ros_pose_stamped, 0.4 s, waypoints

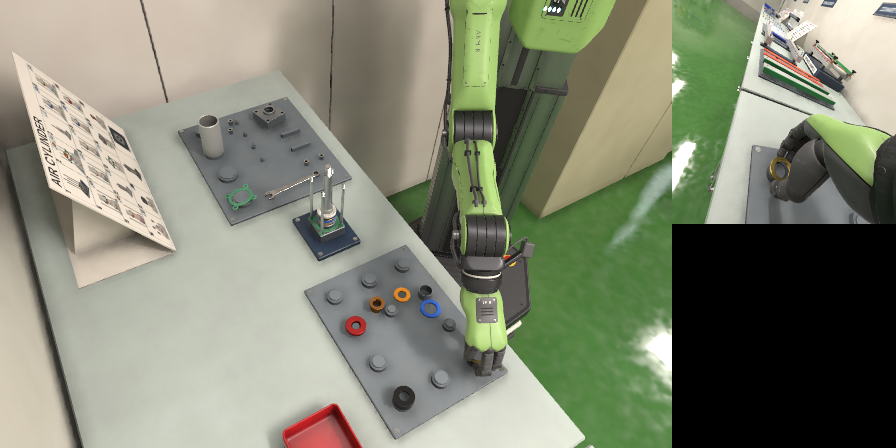R 638 -71 29, 0 0 -100, 98 22 0, 34, tips 15 22 124, 24 70 126, 7 71 125, -10 41 62. Base. Camera 1102 -273 881, -63 -8 -77, -16 99 3
pose: {position: {x: 0.6382, y: -0.0713, z: 0.0286}, orientation: {x: -0.625, y: -0.781, z: -0.001, w: 0.001}}
gripper: {position: 0.0336}
thumb: {thumb_x: 0.0148, thumb_y: 0.0221, thumb_z: 0.1241}
index: {index_x: 0.0236, index_y: 0.0703, index_z: 0.1256}
middle: {middle_x: 0.0065, middle_y: 0.0711, middle_z: 0.1253}
ring: {ring_x: -0.0099, ring_y: 0.0410, ring_z: 0.0615}
base: {forward: 0.0000, left: 0.0000, turn_left: 0.000}

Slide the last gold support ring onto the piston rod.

pose: {position: {x: 0.6379, y: -0.0708, z: 0.1307}, orientation: {x: -0.626, y: -0.780, z: -0.001, w: -0.001}}
gripper: {position: 0.0188}
thumb: {thumb_x: 0.0151, thumb_y: 0.0265, thumb_z: 0.1235}
index: {index_x: 0.0237, index_y: 0.0672, index_z: 0.1246}
middle: {middle_x: 0.0065, middle_y: 0.0686, middle_z: 0.1246}
ring: {ring_x: -0.0099, ring_y: 0.0402, ring_z: 0.0621}
